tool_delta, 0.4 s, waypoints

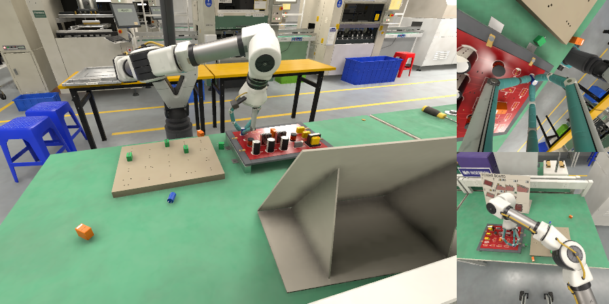R 53 357 732, -12 90 41, -25 -43 87, 12, tips 0 -11 199, 12 5 199, -13 5 199. Base. Camera 398, 0 53 85, 100 0 0

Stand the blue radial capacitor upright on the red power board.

R500500501500500500518t500491500i509505499m491505500
